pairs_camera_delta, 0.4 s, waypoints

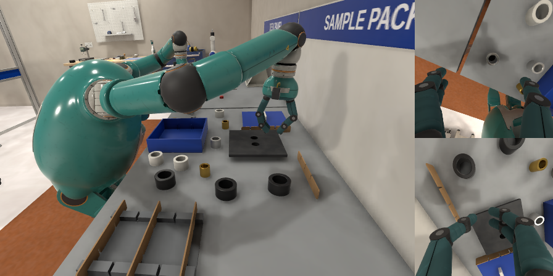R 190 -30 638, -3 89 45, -93 -20 32, 20, tips 0 -21 146, 12 16 147, -12 16 147. L -121 -264 1156, 5 90 43, 31 40 -86, 126, tips 0 75 145, 12 -74 147, -12 -74 147. Base. Camera 1247, -5 -90 -43

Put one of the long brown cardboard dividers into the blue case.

R: position x=+80 y=+61 z=-26 rotation rx=+0.3 ry=-11.3 rz=-5.3 grip=-20 thumb thumb_x=+0 thumb_y=+15 thumb_z=-5 index index_x=+0 index_y=-11 index_z=-4 middle middle_x=+0 middle_y=-11 middle_z=-4 | L: position x=+0 y=+0 z=+0 rotation rx=+0.0 ry=+0.0 rz=+0.1 | base forward=+0 left=+0 turn_left=+0.0
